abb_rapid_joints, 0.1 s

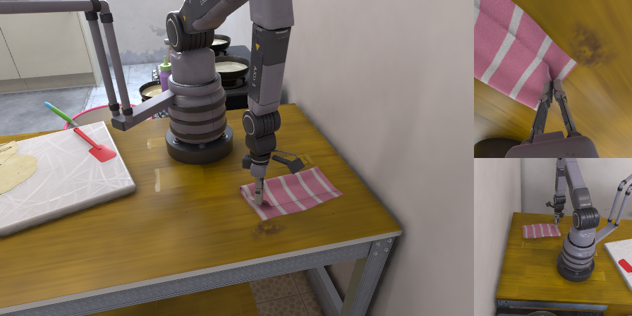R joints 26 57 130 1 -6 -44, 284 -141 32, 0 0 -100, 30 -96 0, 2. Camera 557 -656 549, -44 69 -57, 84 54 -1
MoveAbsJ [26.3,56.5,129.6,0.5,-6.4,-44.0], vmax, fine, tool0;
g_MoveTo 2.3;

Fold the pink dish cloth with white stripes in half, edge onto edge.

MoveAbsJ [25.4,52.7,130.1,1.0,-3.1,-43.6], vmax, fine, tool0;
g_MoveTo 4.8;
